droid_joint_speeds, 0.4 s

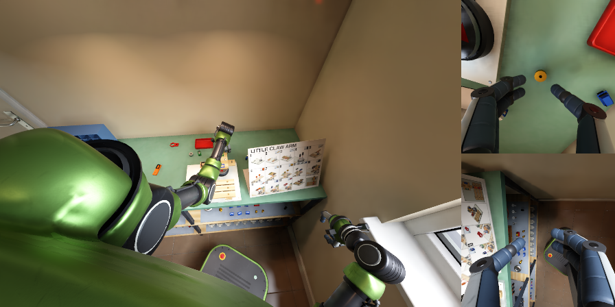R joints 17 -20 142 35 -83 129, 400 -241 982, 26 -1 -97, -75 -63 -19, 41, tips 0 -30 145, 12 28 147, -12 29 147. L joints 12 26 72 -20 -66 -140, 664 369 862, 2 -7 -100, 68 73 -4, 40, tips 0 29 145, 12 -28 146, -12 -28 147. Torso joints 657. Base. Camera 99 35 1655, 54 28 -79, 46 -89 0

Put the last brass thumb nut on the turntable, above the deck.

[0.00, 0.00, 0.00, 0.00, 0.00, 0.00, 0.67, 0.000, 0.000, 0.000, 0.000, 0.000, 0.000, 0.000, 0.000, 0.000, -0.04, 0.00, -0.02, -0.09, 0.03, 0.04, 0.68, 0.000, 0.000, 0.000, 0.000, 0.000, 0.000, 0.000, 0.000, 0.000, 0.000, 0.000, 0.000, 0.000]
